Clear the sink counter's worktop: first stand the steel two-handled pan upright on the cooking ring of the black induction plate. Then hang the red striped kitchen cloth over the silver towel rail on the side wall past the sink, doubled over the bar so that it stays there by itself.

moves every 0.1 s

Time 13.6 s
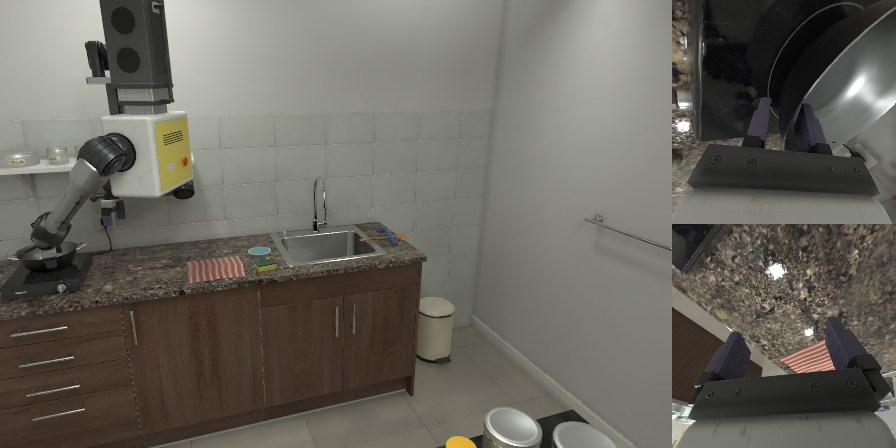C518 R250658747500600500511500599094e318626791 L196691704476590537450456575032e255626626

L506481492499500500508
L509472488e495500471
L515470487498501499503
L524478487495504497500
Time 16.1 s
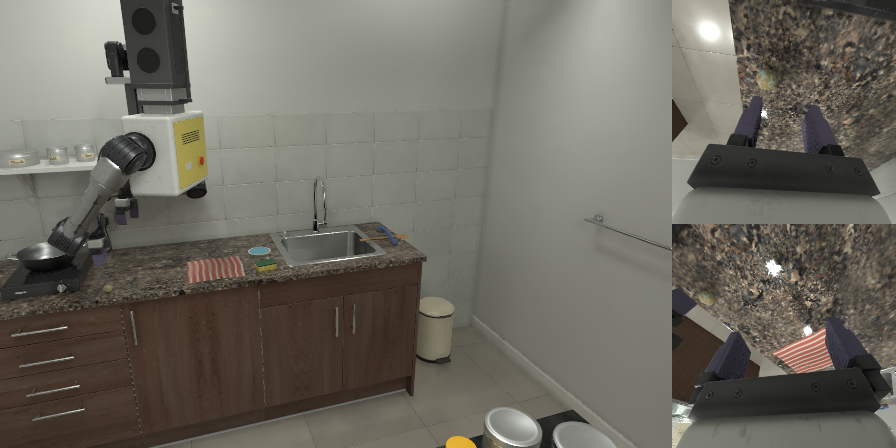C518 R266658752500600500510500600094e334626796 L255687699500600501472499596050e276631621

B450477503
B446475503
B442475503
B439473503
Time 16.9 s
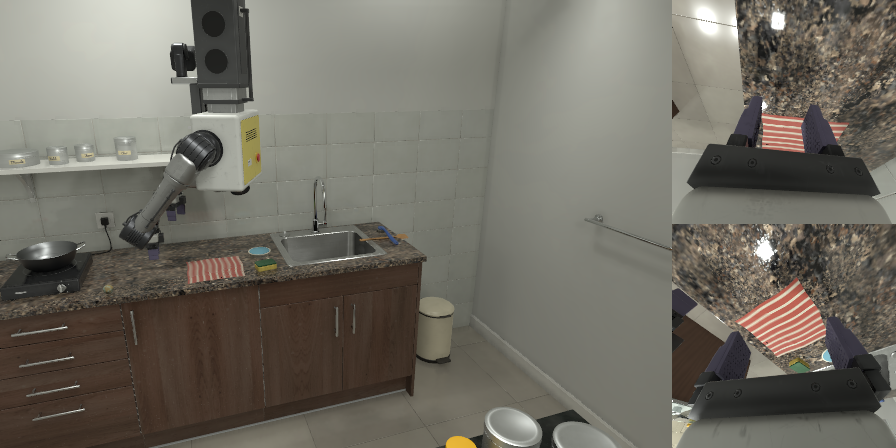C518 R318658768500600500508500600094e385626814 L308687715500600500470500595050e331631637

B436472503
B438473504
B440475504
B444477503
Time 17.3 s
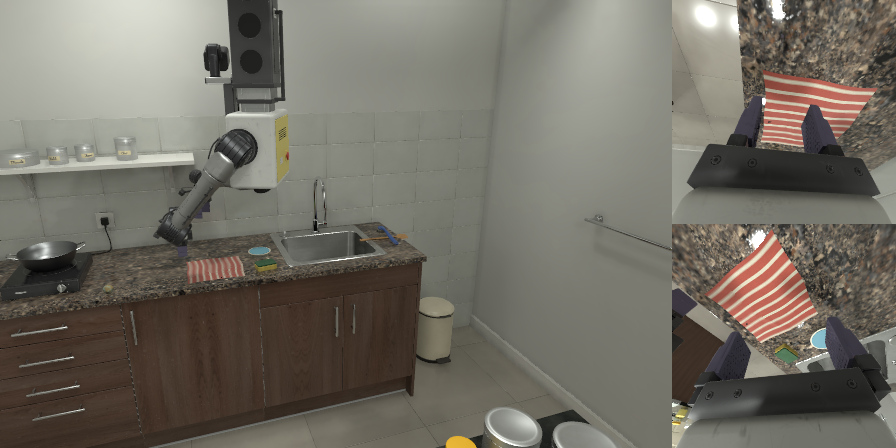C518 R346658777500600500507500600094e411626823 L336687724500600501469499595050e359631646

B448478502
B452480502
B458483502
B464485502
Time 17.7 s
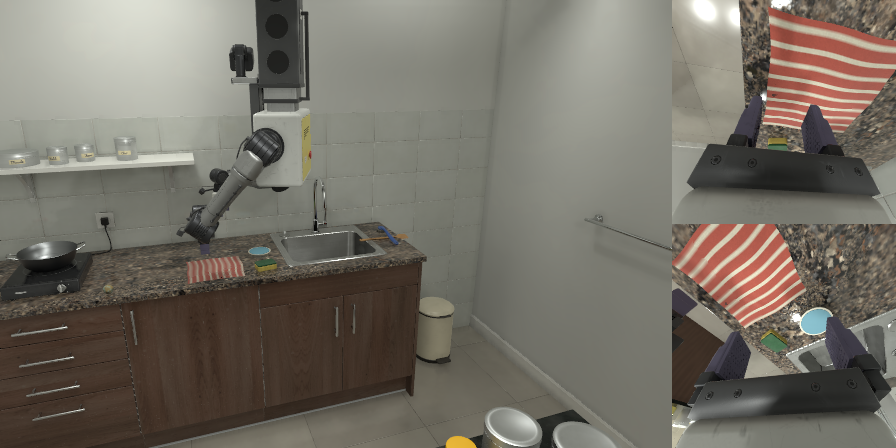C518 R367658784500600500506500600094e432626830 L358688731500600500468499595050e381631653

B470488502
B476491502
B484493501
B492496500
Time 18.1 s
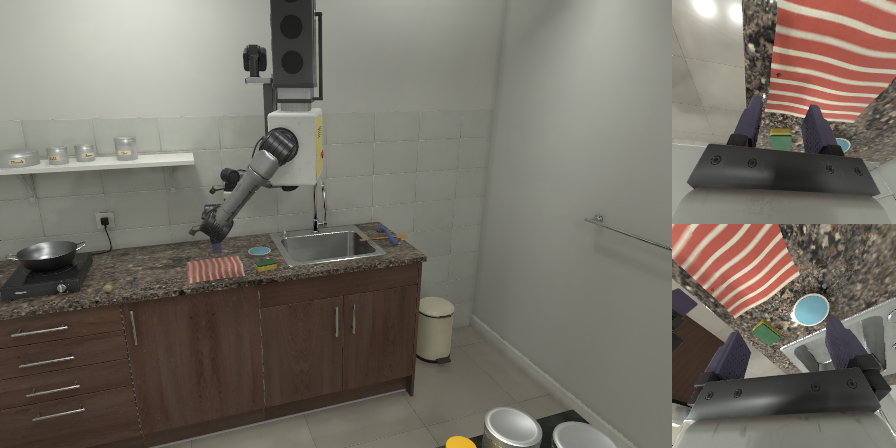C518 R377658786500600500506500600094e443626834 L368688733500600500468500595050e393631656

hold
hold
hold
hold
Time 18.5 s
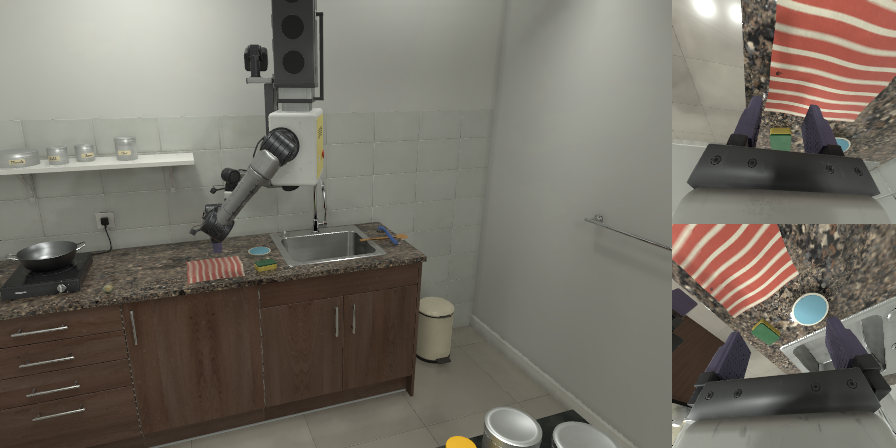C518 R378658787500600500506500600094e443626834 L369687734500600500468499595050e393631656

hold
hold
L499508501
L498517502
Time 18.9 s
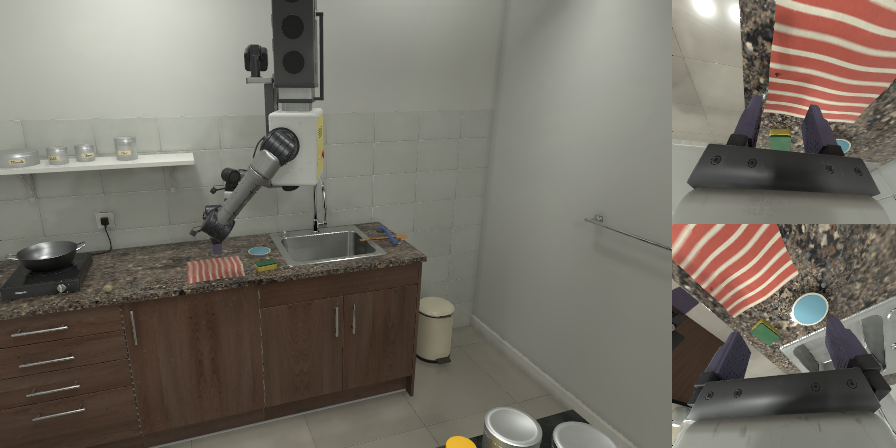C518 R378658787500600500506500600094e443626834 L369689734500600500468499595050e393631657

L497527503
L496534503500499500500
L497537504
L497536503500499500500
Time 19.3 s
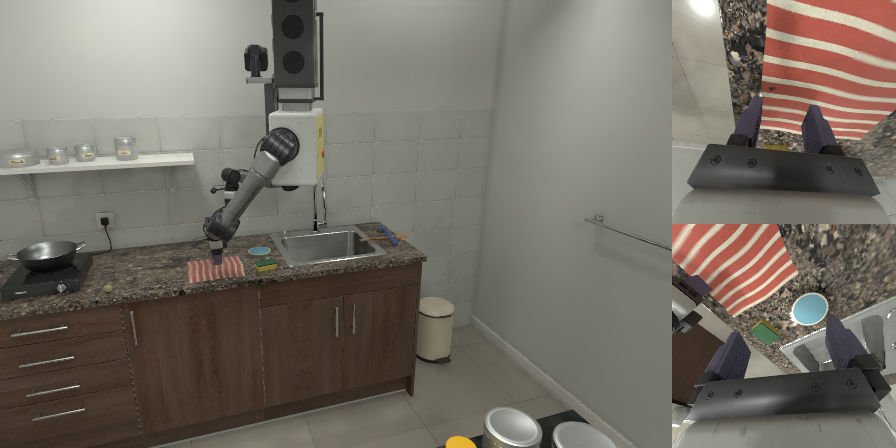C518 R378658787500600500506500600094e443626834 L367705736500600500467500594050e397634663

L498534502
L498530501
L499524501
L500517500
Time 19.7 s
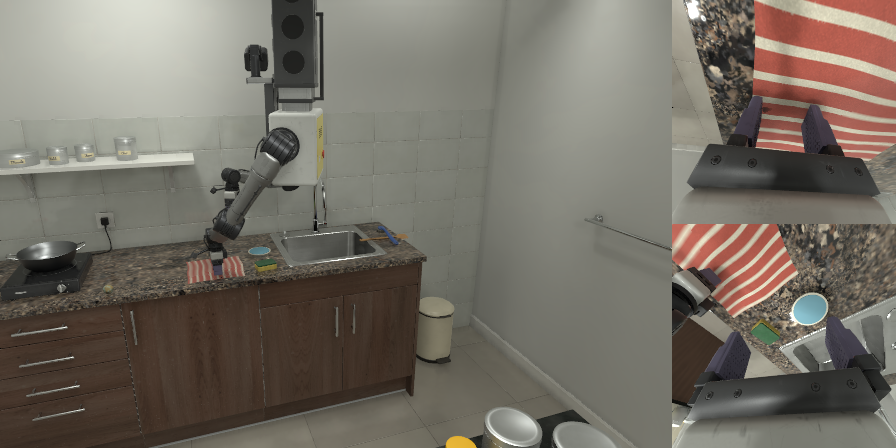C518 R378658787500600500506500600094e443626834 L367717736500600500466500594050e400635670

L500509500
hold
hold
hold
L500500499
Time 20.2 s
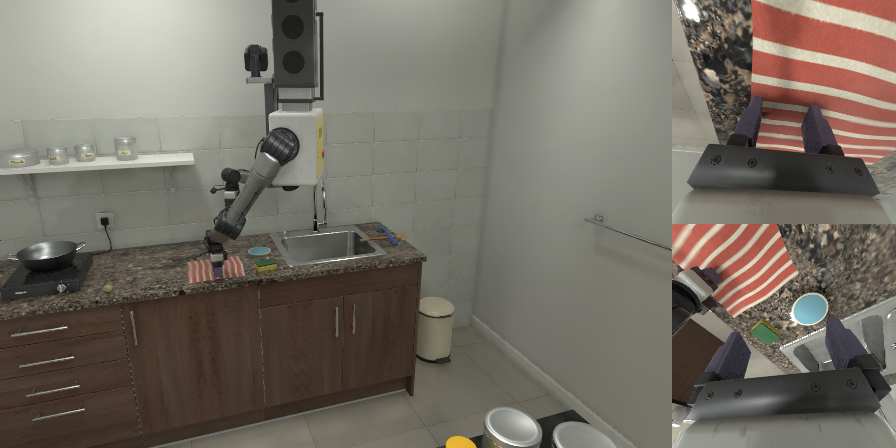C518 R378658787500600500506500600094e443626834 L367718736500600500466500594050e401635672

Le497498499
hold
hold
L501501500
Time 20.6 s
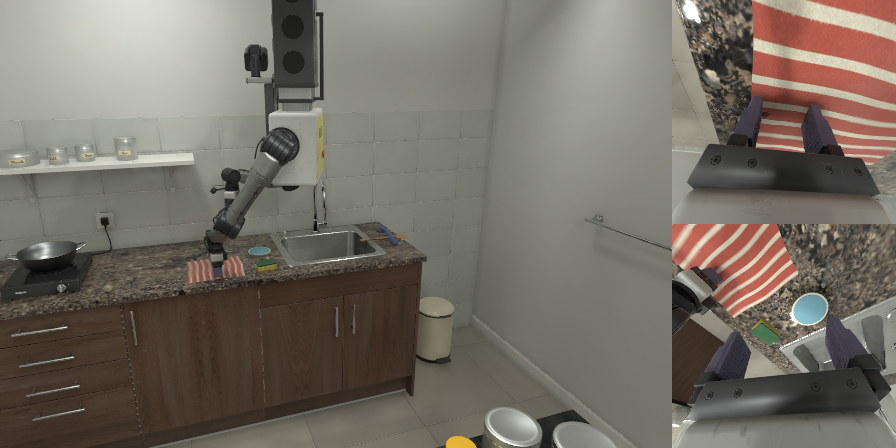C518 R378658787500600500506500600094e443626834 L366718736500600500467500594050e400634672

L501502500
L500503500
L500503500
L500503501
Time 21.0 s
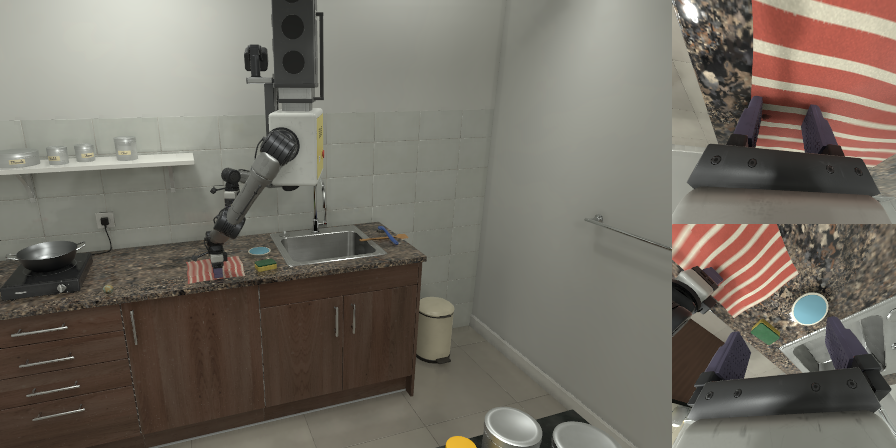C518 R378658787500600500506500600094e443626834 L367719736500600500466500594050e401635672

L500503501
L500503500
L500503500
L500504500500500500490
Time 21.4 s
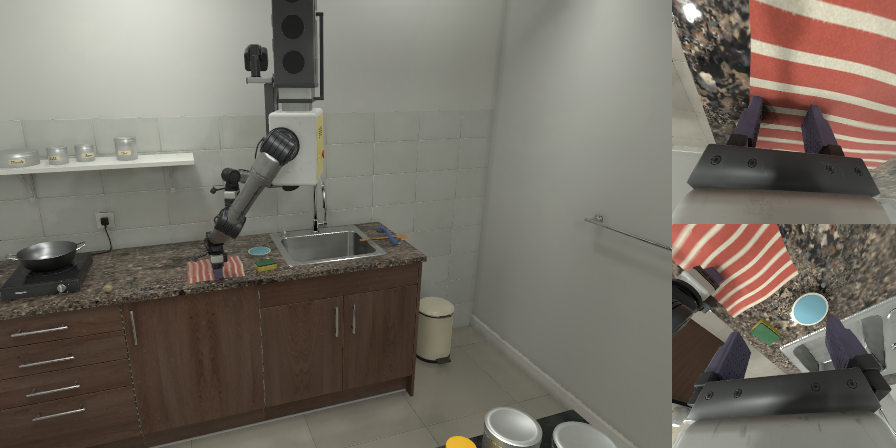C518 R378658787500600500506500600094e443626834 L367720736500600500466500594051e401634674

L500504500500500500490
L501503499500500500490
L501502499500500500490
L501502499500500500490
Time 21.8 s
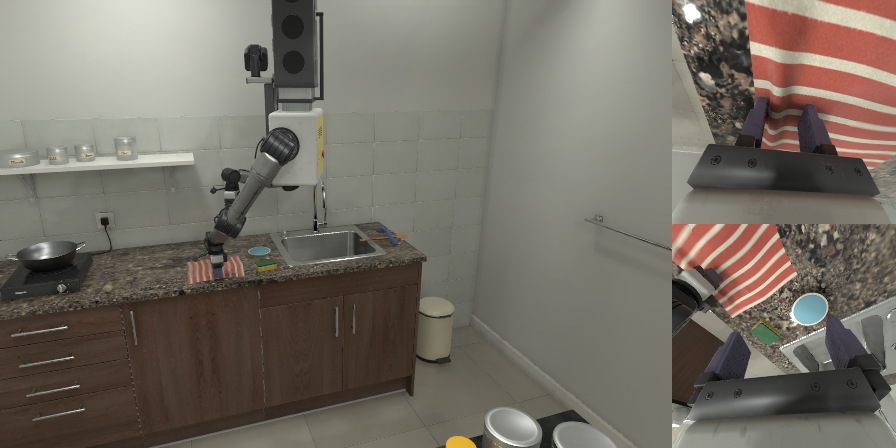C518 R378658787500600500506500600094e443626834 L366720736500600500467500594038e401634674

L501503499500500500490
L501503499500500500490
L501503499500500500490
L501502499500500500490
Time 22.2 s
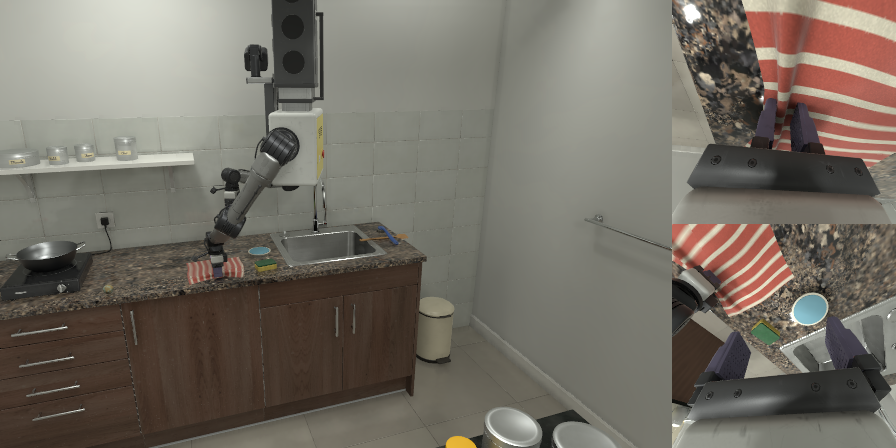C518 R378658787500600500506500600094e443626834 L366720736500600500467500594017e401634674

L501503499500500500490
L501503499500500500493
L501503499500500500494
hold
L501502499
hold
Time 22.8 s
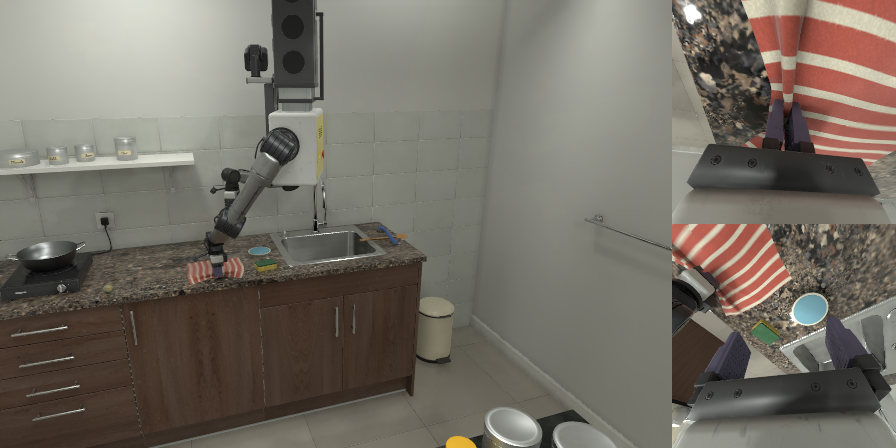C518 R378658787500600500506500600094e443626834 L366720736500600500467500594007e401635674

hold
L500492500
L500483501
L498470502
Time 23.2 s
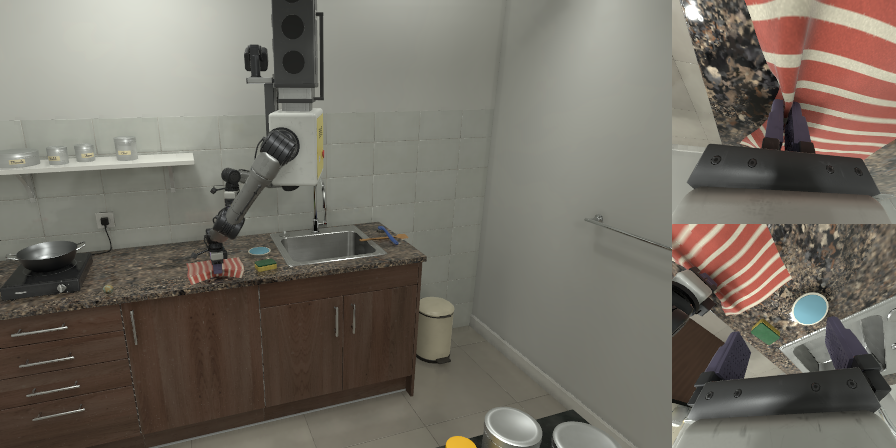C518 R378658787500600500506500600094e443626834 L367715737500600500467500594007e400635671

L498460503
L499452504
L499448503e485490484
L498446501e483488485
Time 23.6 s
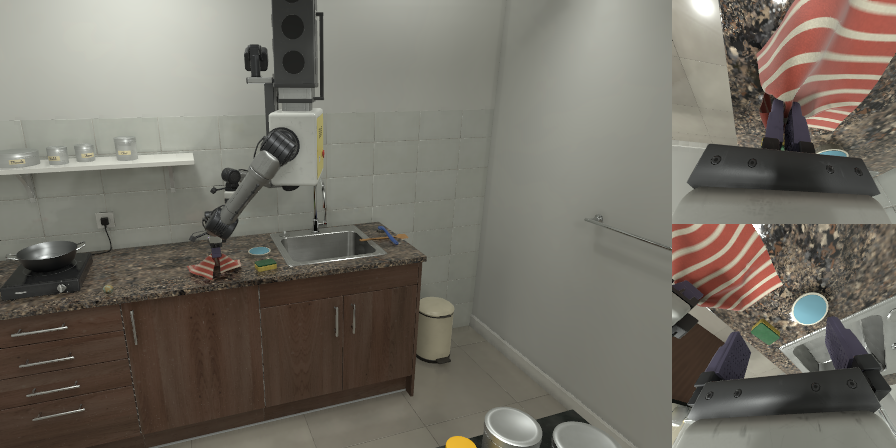C518 R378658787500600500506500600094e443626834 L366694738499600500467500594007e395632664

L497446498e484488486
L497447493e485489485
L496448488e486488483
L495450481500501499500e486487479
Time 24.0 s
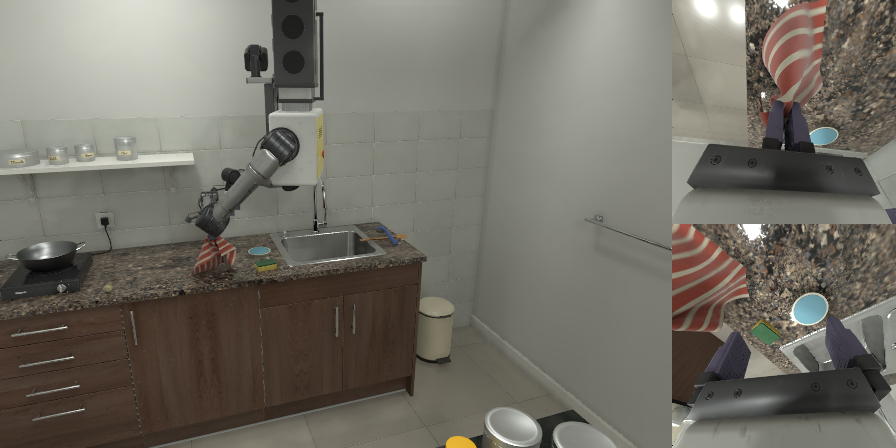C518 R378658787500600500506500600094e443626834 L365671734500600500467500594007e389627657

L495453475499502499500
L494457469499504500500
L494460465499506500500e484478467
L493465460498506499500e477465459
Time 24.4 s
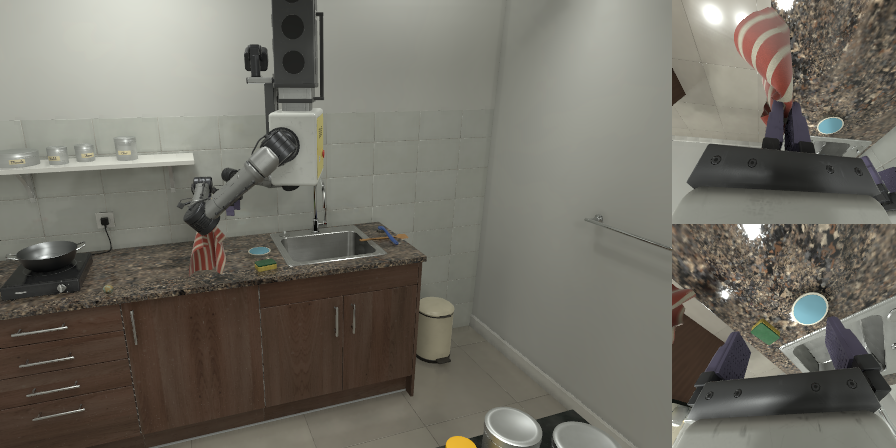C518 R378658787500600500506500600094e443626834 L362652720499600499473501596007e383620644

L492468455498506499500e480462455
L493473452498506499500e490469454
L494477451498506499500e494467453
L493479451499506499500e499468454
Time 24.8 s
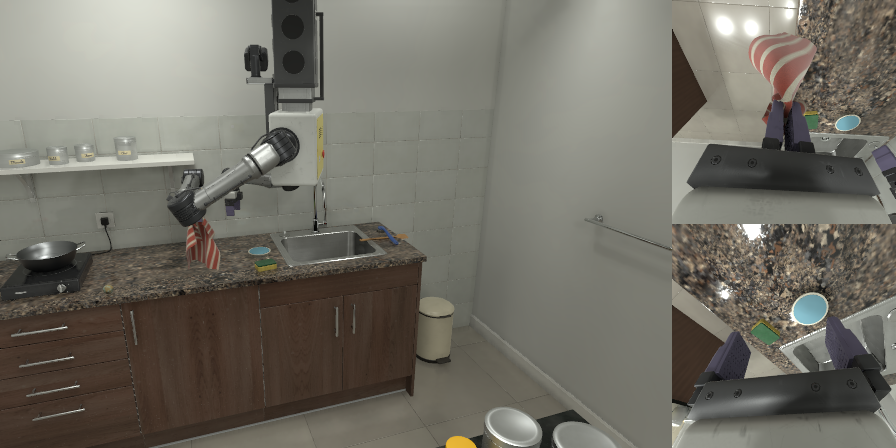C518 R378658787500600500506500600094e443626834 L359641700500600497482503598007e377605625

L491478450499506499500
L493479449498505499500
L493479450498505500500
L493480450499506500500
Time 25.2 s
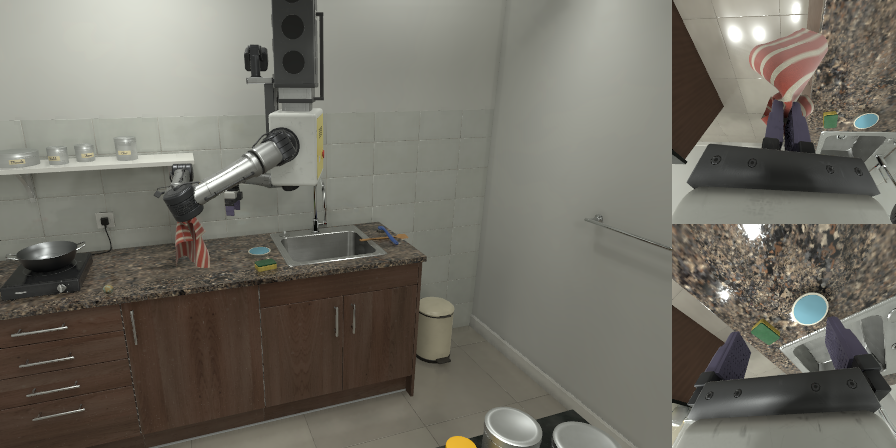C518 R378658787500600500506500600094e443626834 L356632678500600495490505599007e381595606

L492480450499506500500
L492479451499505499500
L493479451498505499500
L493480450498506500500
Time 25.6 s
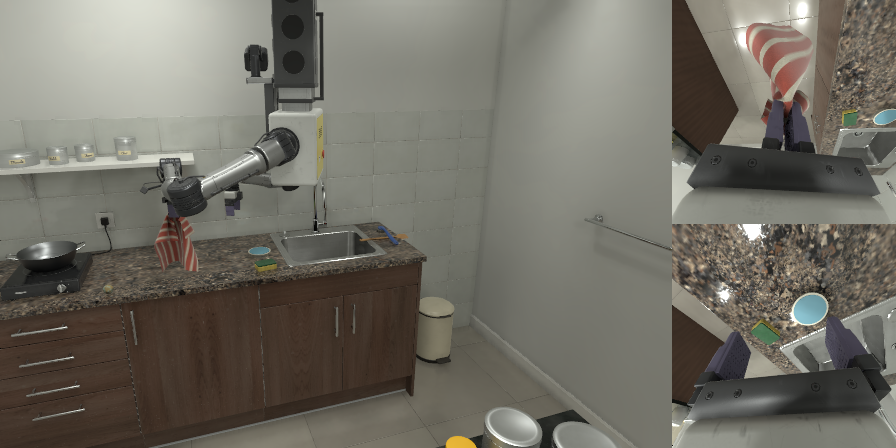C518 R378658787500600500506500600094e443626834 L353623656500600493499507600007e390586590

L493480451499506500500
L493479451499505500500
L492479451498505500500e524477476
L492479450498505500500
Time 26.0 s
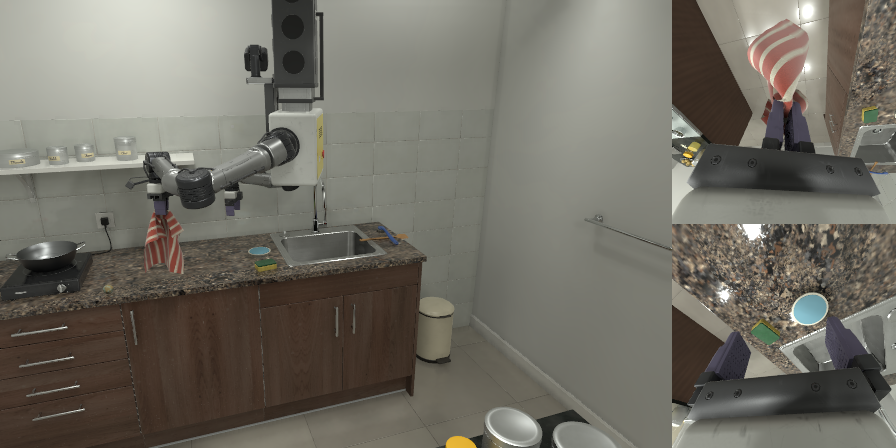C518 R378658787500600500506500600094e443626834 L350615638499600492506508599007e401577578

L493480451499505500500
L494482455499505500500
L494484460499505499500
L495487470499503500500
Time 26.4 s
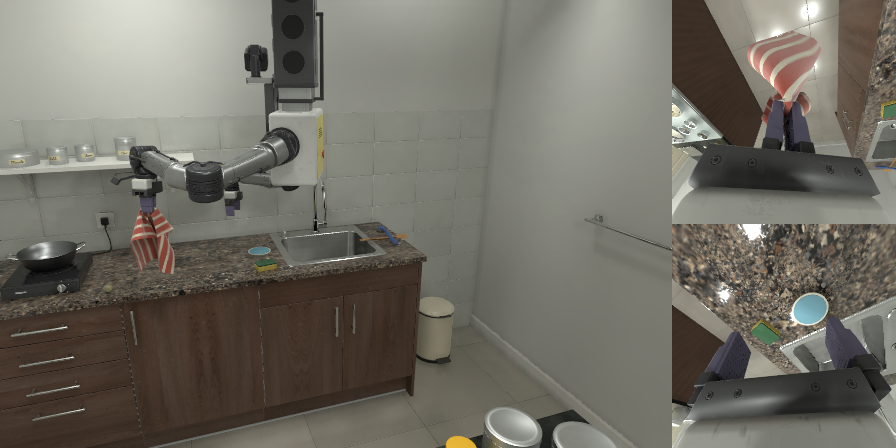C518 R378658787500600500506500600094e443626834 L346606616499600491515509598007e410570571

L497491480499502500500
L499496490
hold
hold
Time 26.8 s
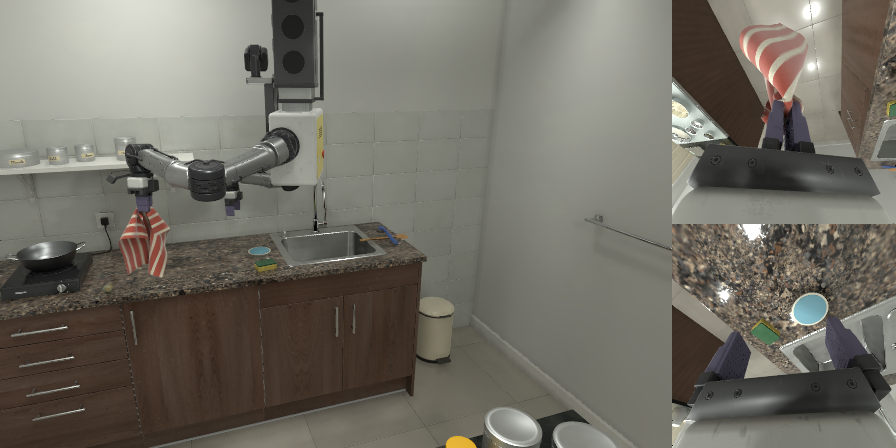C518 R378658787500600500506500600094e443626834 L346604612499600490516510598007e413569570

hold
hold
hold
hold
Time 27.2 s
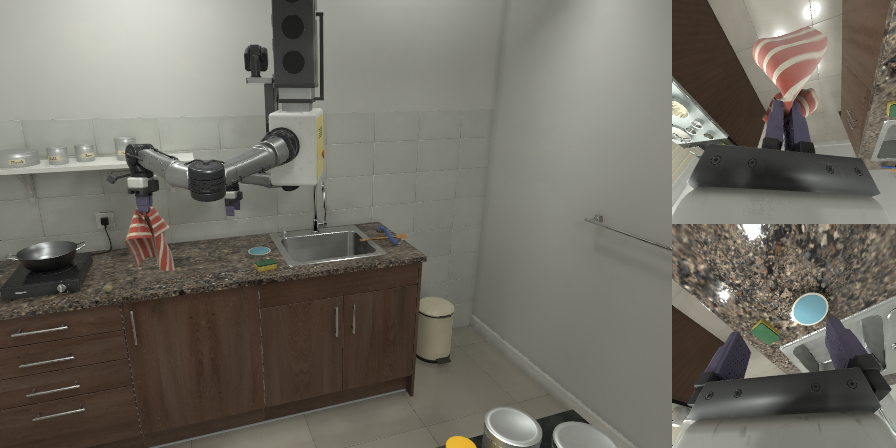C518 R378658787500600500506500600094e443626834 L346604612499599490516510598007e412569570

hold
hold
hold
hold
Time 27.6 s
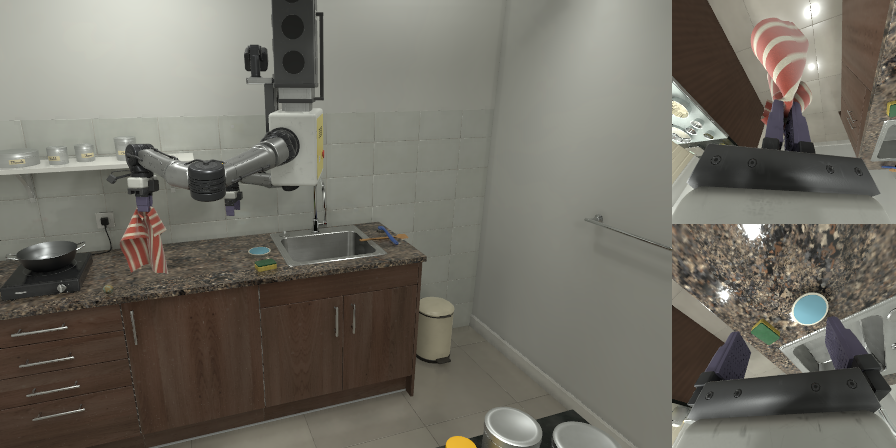C518 R378658787500600500506500600094e443626834 L346604613499599490516510598007e412569570

hold
hold
hold
hold
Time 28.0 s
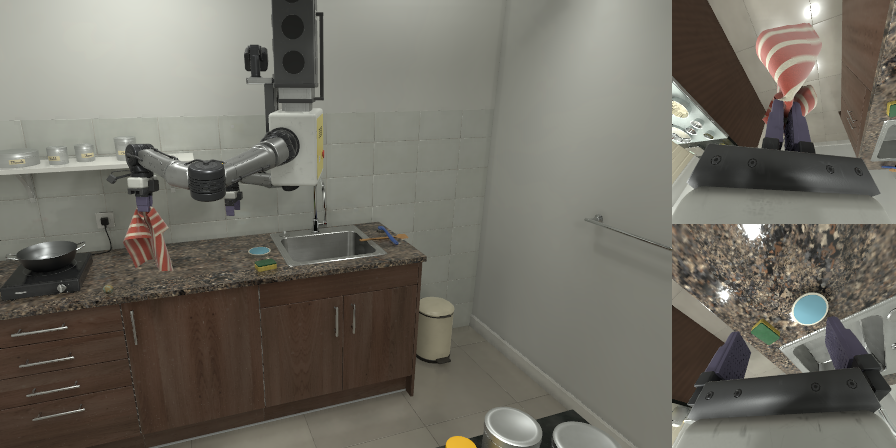C518 R378658787500600500506500600094e443626834 L346604613499599490516510598007e412569570

hold
hold
hold
hold
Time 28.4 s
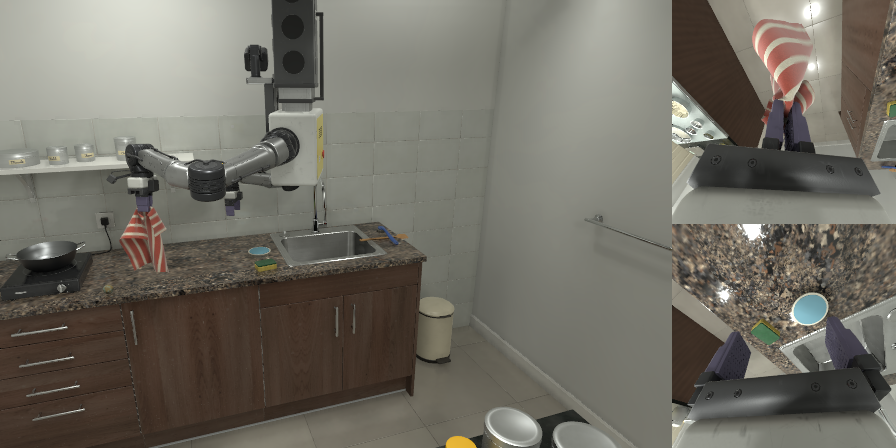C518 R378658787500600500506500600094e443626834 L346604613499599490516510598007e412569570

hold
hold
hold
hold
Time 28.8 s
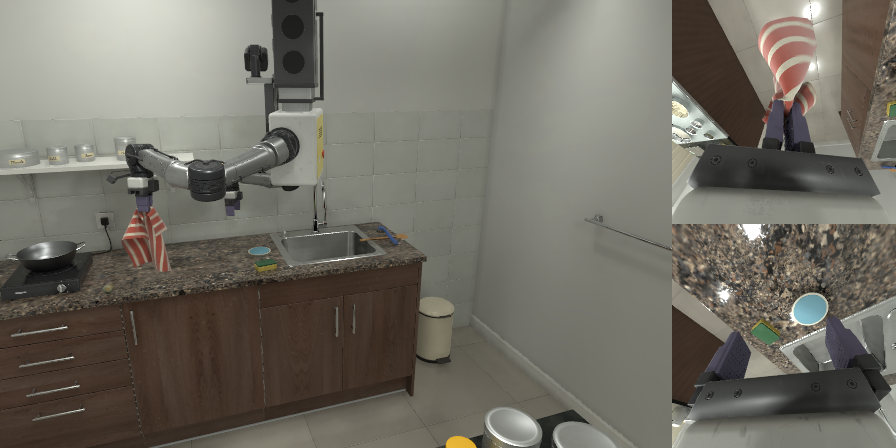C518 R378658787500600500506500600094e443626834 L346604613499599490516510598007e412569570

hold
hold
hold
hold
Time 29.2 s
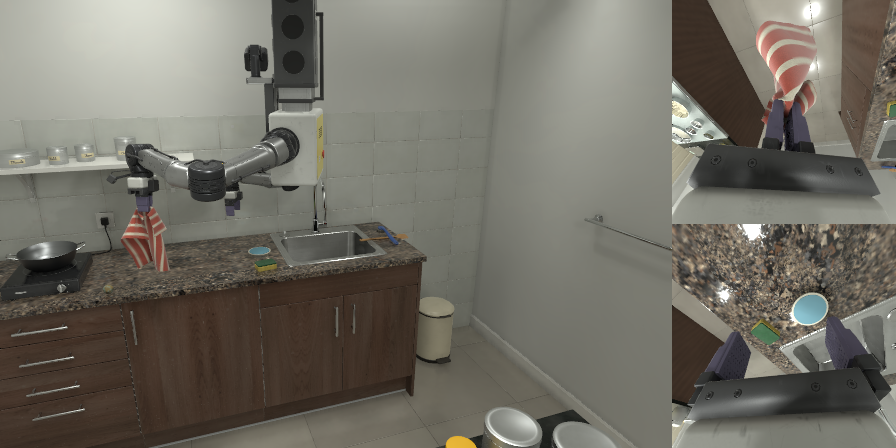C518 R378658787500600500506500600094e443626834 L346604612499599490516510598007e412569570

hold
hold
hold
hold
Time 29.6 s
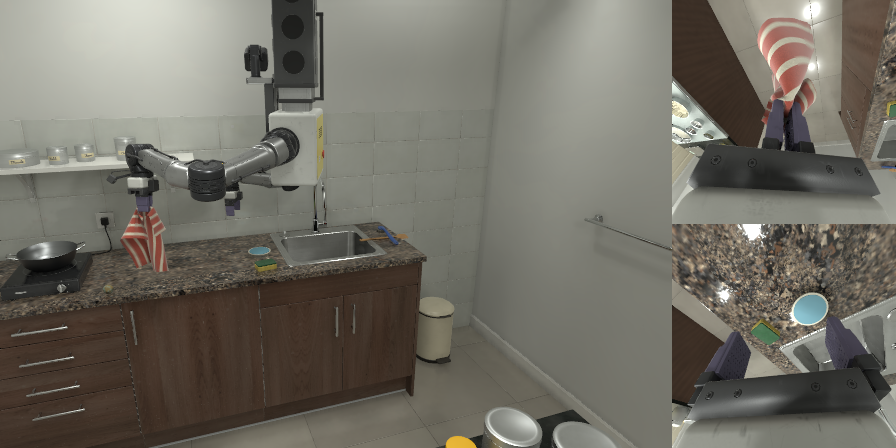C518 R378658787500600500506500600094e443626834 L346604612499599490516510598007e412569570

hold
hold
B499500501
B498500505
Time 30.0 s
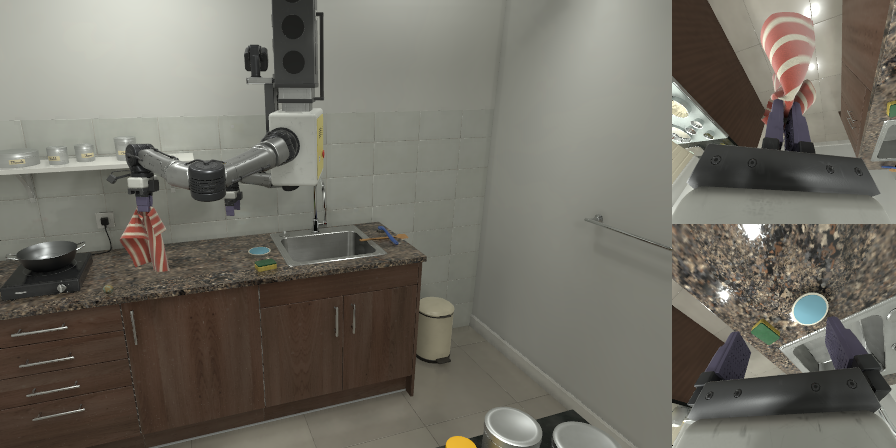C518 R378658787500600500506500600094e443626834 L346604612499599490516510598007e413569570

B497499510
B495497516
B492497521
B489497527
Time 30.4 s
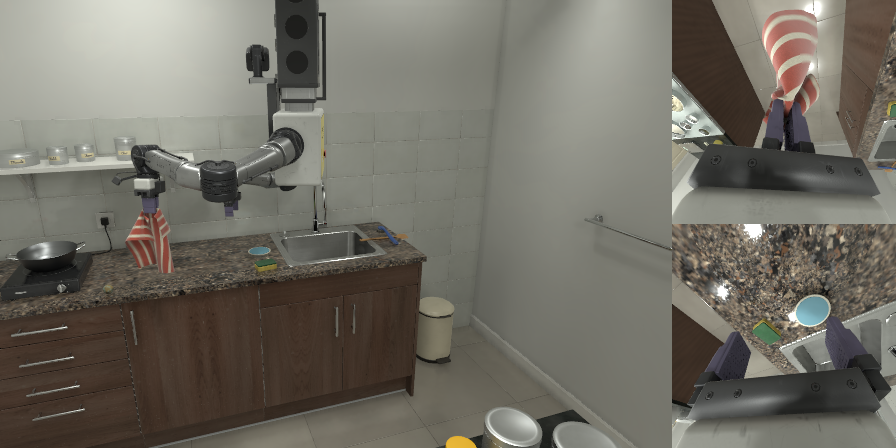C518 R377658783500600500500500600094e440626834 L355604607499599490511510599007e421569568

B487495532
B484494537
B481495541
B479495546
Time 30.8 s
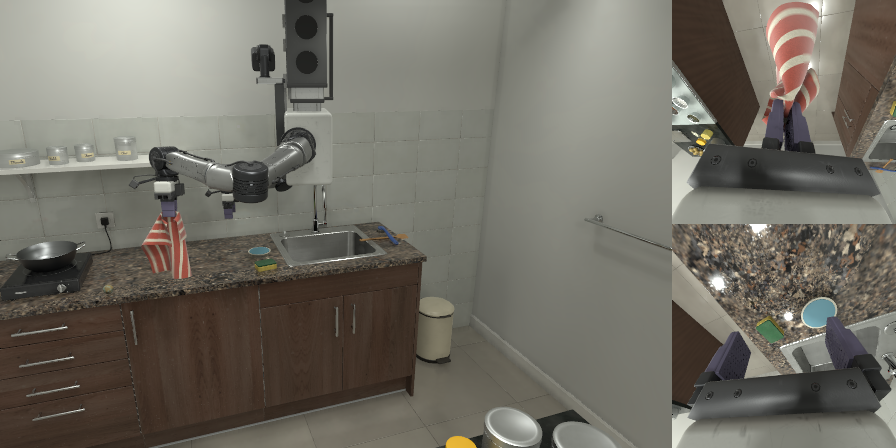C518 R377658774500600500489500599094e434626832 L375604596501599490499510599007e444569566

B476494551
B472494555
B468495559
B464496564
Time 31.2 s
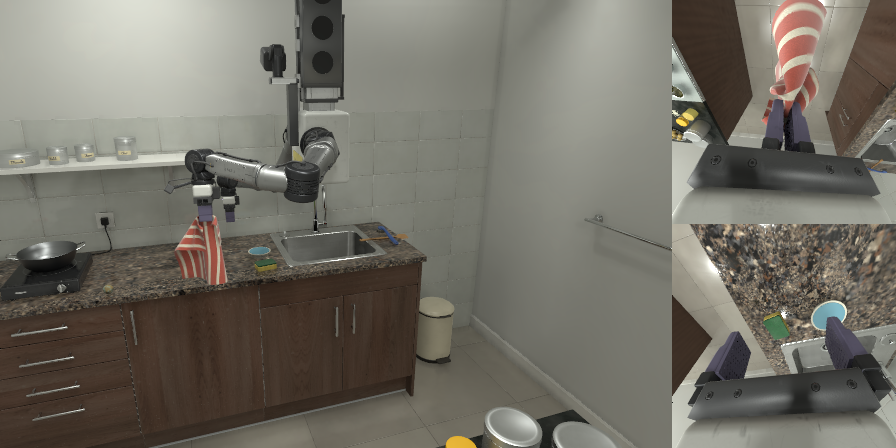C518 R380658760500600500472500596094e426626828 L409604585502599490482510598007e481569567

B461498567
B457500570
B454502573
B450504576
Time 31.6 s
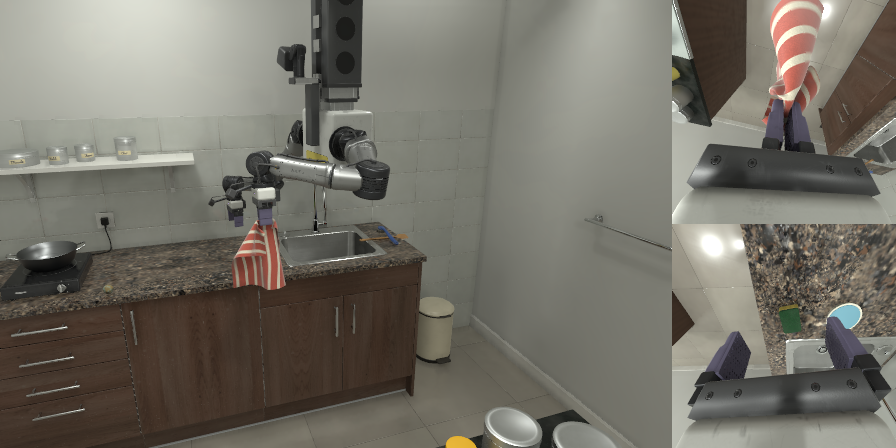C518 R392658742500600500452500588094e422626818 L458604577504599491461510592007e530569575

B448508578
B446512581
B444515583
B443519584
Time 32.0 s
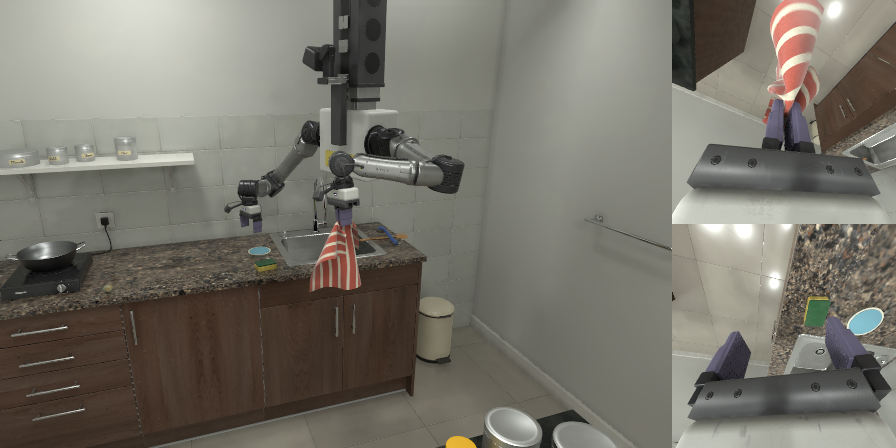C518 R415658721500600500432500573094e425626803 L519604578506599492440510579007e589569593

B443524585
B444528586
B445532586
B447536586
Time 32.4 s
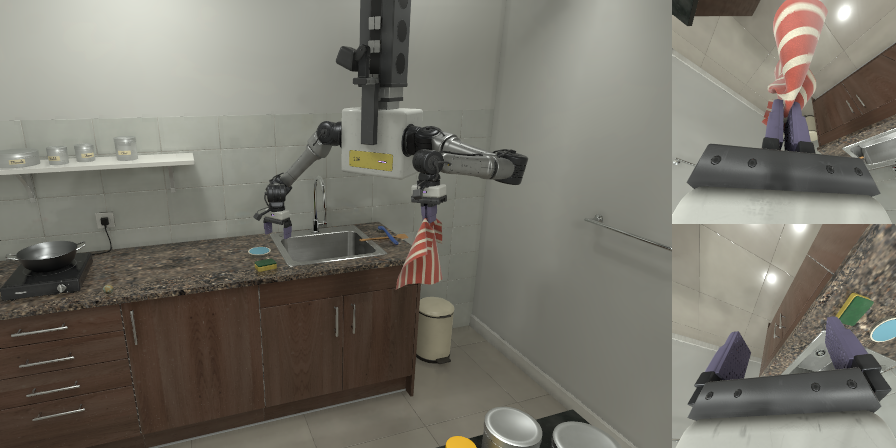C518 R448658701500600500415500553094e436626783 L586604589508599494421510561007e648569622

B450539586
B453541586
B457542584
B462544582
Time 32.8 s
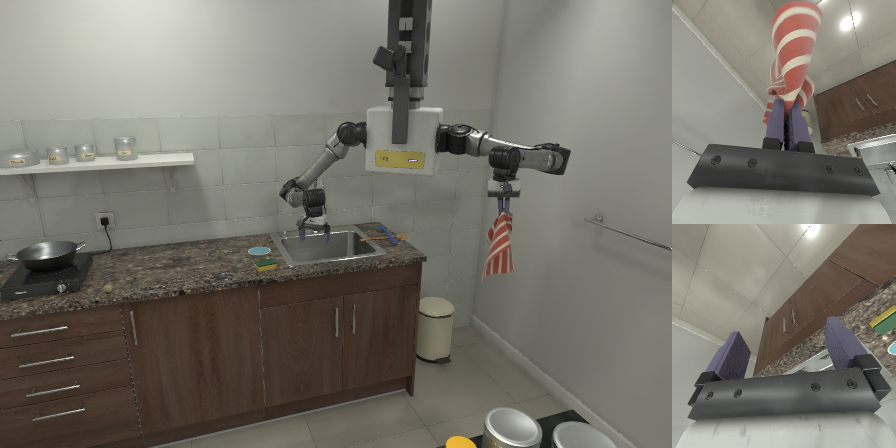C518 R488658683500600500404500529094e455626760 L650604610509599496408510539006e701569660

B466545581
B470545580
B474544578
B478542574
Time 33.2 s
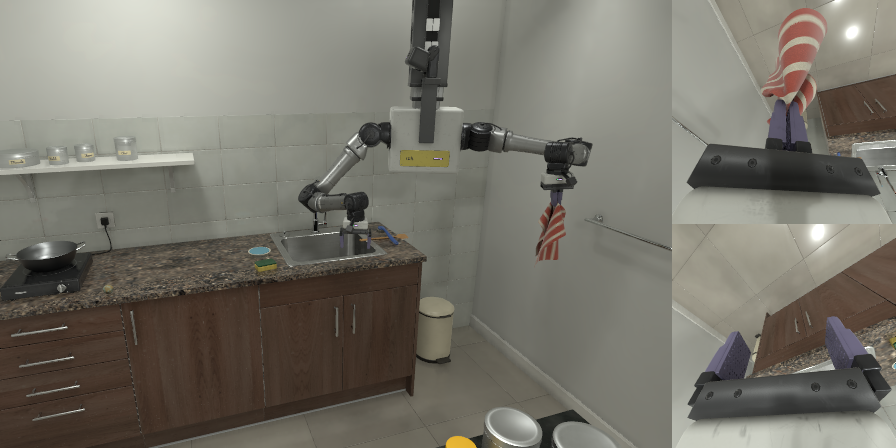C518 R529658670500600500400500506094e479626738 L704604638510599499402510516002e742569699

B482540571
B486538568
B489535565
B492532561
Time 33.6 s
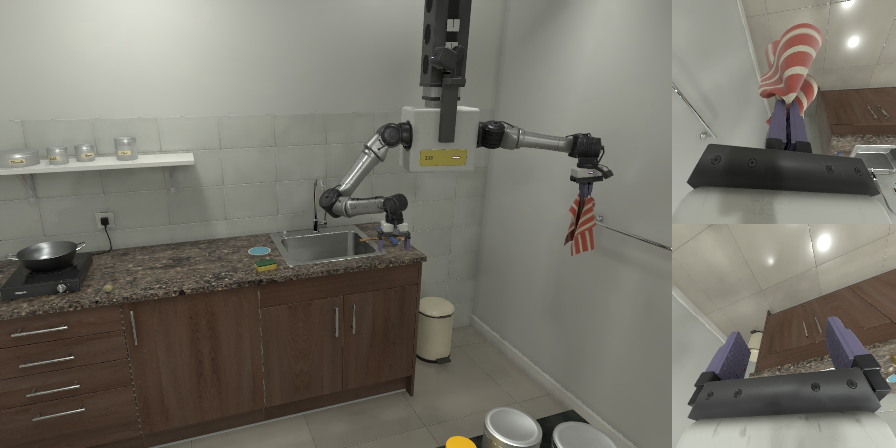C518 R565658662500600500401500485094e502626718 L742604666510599501401510496002e768569736

B494530557
B496526552
B498523548
B498520544
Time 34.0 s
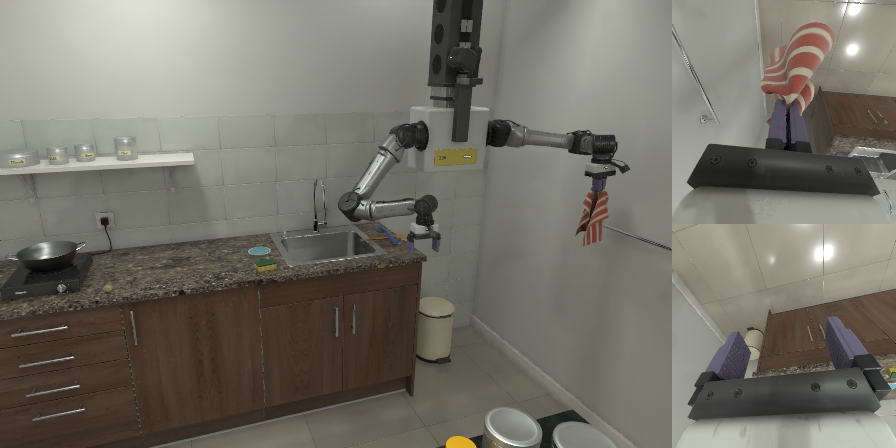C518 R592658658500600500405500470094e523626704 L766604689510600502402510480002e782569764

B499518539
B500515534
B500512528
B501509523
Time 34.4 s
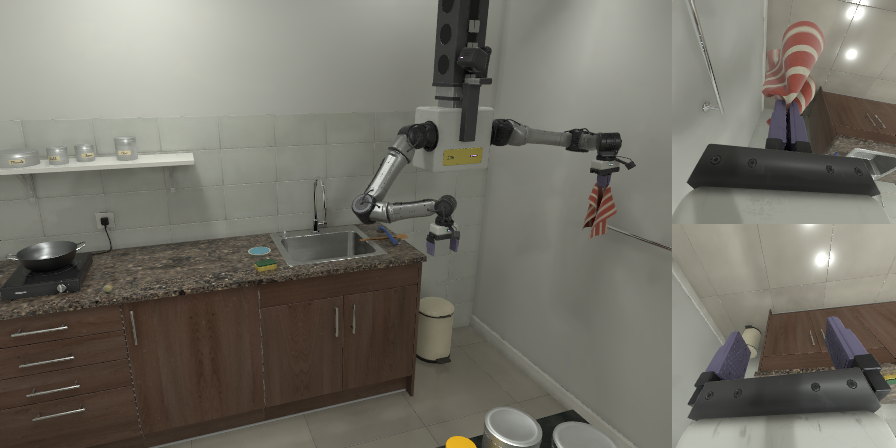C518 R608658657500600500408500461094e536626695 L779604705509599503405510471002e788569782

B501507518
B500505513
B500503507
hold
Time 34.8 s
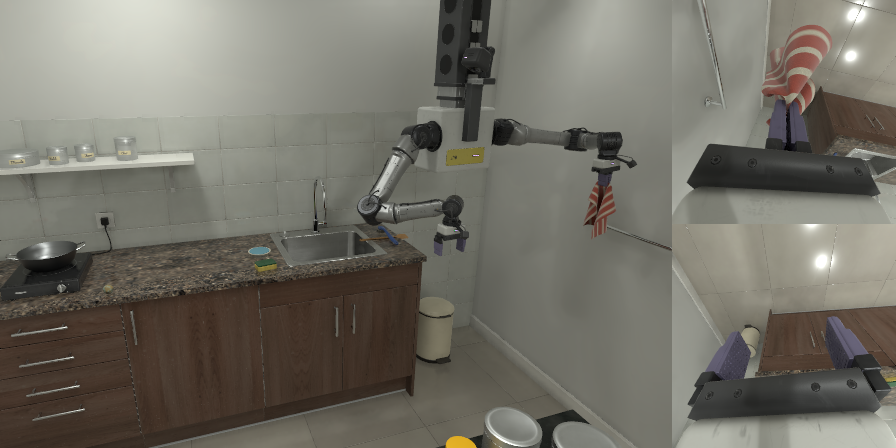C518 R614658657500600500409500458094e541626692 L783604710509599504406510468002e789569789

hold
hold
hold
hold
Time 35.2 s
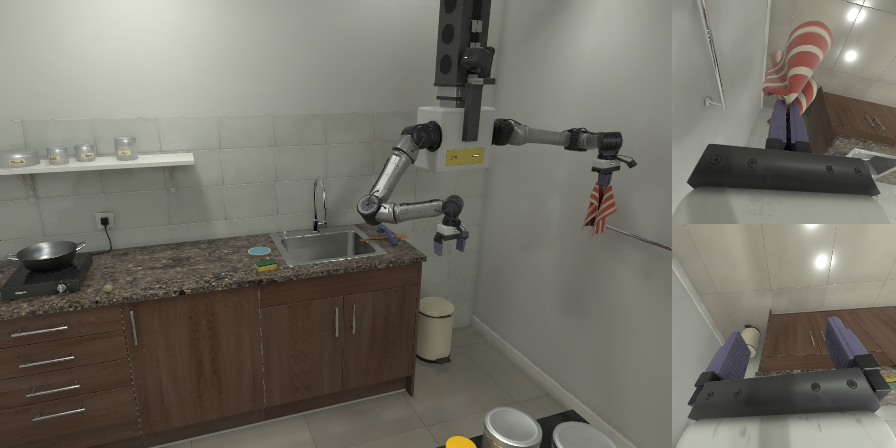C518 R614658656500600500409500458094e541626692 L783604710509599504406510468002e789569789

hold
hold
hold
hold
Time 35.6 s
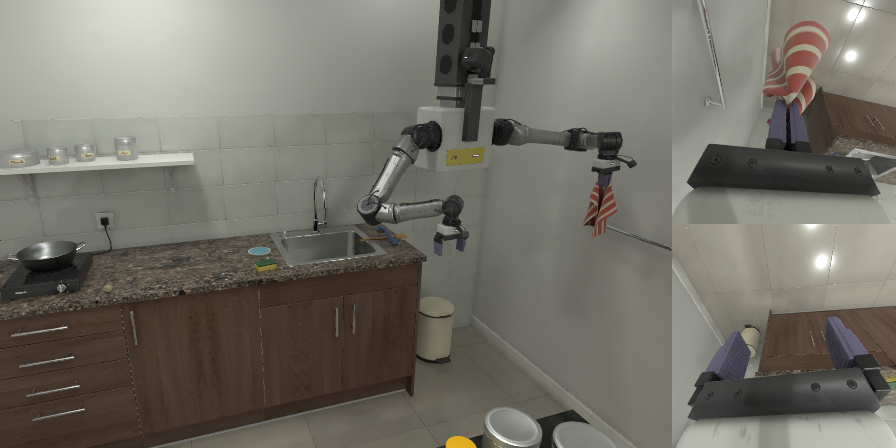C518 R614658657500600500409500458094e541626692 L783604710509599504406510468002e789569789

hold
hold
hold
hold
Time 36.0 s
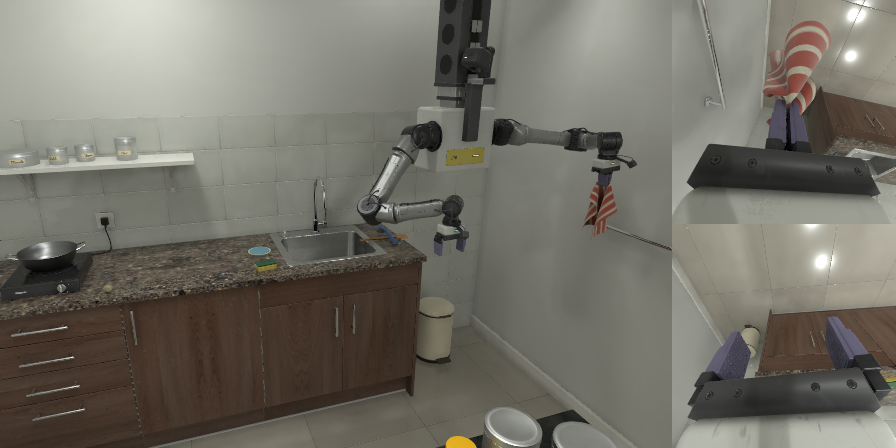C518 R614658657500600500409500458094e541626692 L783604710509599504406510468002e789569789

hold
hold
hold
hold
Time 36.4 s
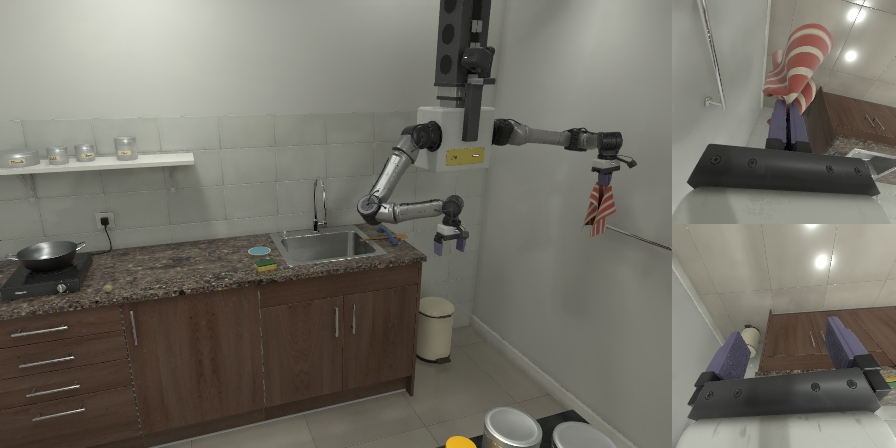C518 R614658657500600500409500458094e541626692 L783604710509599504406510468002e789569789

hold
hold
hold
hold
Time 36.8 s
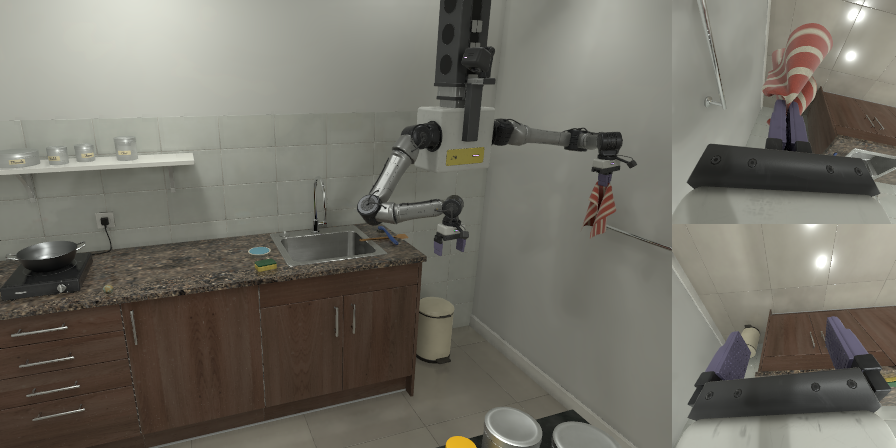C518 R614658657500600500409500458094e541626692 L783604710509599504406510468002e789569789

hold
hold
hold
hold
